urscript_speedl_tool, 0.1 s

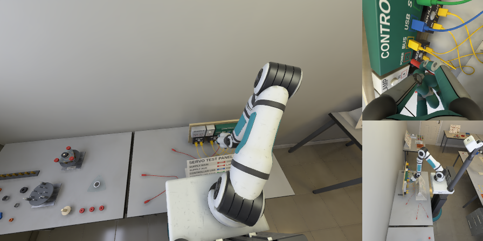R 278 892 493, -4 85 52, -53 42 -74, 17, tips 0 32 87, 5 -5 143, -8 -8 126, -6 3 143, 18 4 103. Base. Camera 1875, 0 80 60, 100 0 0

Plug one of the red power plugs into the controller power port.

speedl(in_tool([-0.005, -0.009, 0.017, -0.15, 0.10, 0.01]), a=5)
rq_move(214)
set_thumb([0.000, 0.000, 0.000])
set_index([0.000, 0.000, 0.000])
set_middle([0.000, 0.000, 0.000])
set_ring([0.000, 0.000, 0.000])
set_little([0.000, 0.000, 0.000])
set_base([0.000, 0.000, 0.00])
